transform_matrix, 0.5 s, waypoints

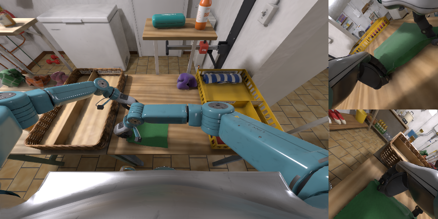R 323 194 16, 0 -7 -100, 0 100 -7, 2, tips 16 40 123, 21 56 125, 4 57 124. L 486 187 15, 1 -9 -100, 0 100 -9, 8, tips 16 -39 121, 21 -60 123, 4 -63 124. Base. Head 0 57. Camera 126 0 582, 54 0 -84, 0 -100 0
right matrix: -1.000 -0.001 -0.004 0.323 -0.001 0.998 -0.069 0.194 0.004 -0.069 -0.998 0.016; gripper: 0.002; thumb: 0.016 0.040 0.123; index: 0.021 0.056 0.125; middle: 0.004 0.057 0.124
left matrix: -1.000 -0.003 0.007 0.486 -0.003 0.996 -0.093 0.187 -0.006 -0.093 -0.996 0.015; gripper: 0.008; thumb: 0.016 -0.039 0.121; index: 0.021 -0.060 0.123; middle: 0.004 -0.063 0.124
base: 0.000 0.000 0.000
head: 0.001 1.000

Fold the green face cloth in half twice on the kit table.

right matrix: -1.000 -0.001 -0.004 0.324 -0.001 0.998 -0.065 0.193 0.004 -0.065 -0.998 0.015; gripper: 0.000; thumb: 0.017 0.050 0.119; index: 0.020 0.048 0.121; middle: 0.004 0.053 0.123
left matrix: -1.000 -0.002 0.007 0.486 -0.003 0.994 -0.112 0.183 -0.007 -0.112 -0.994 0.013; gripper: 0.000; thumb: 0.016 -0.045 0.120; index: 0.021 -0.054 0.122; middle: 0.004 -0.058 0.123
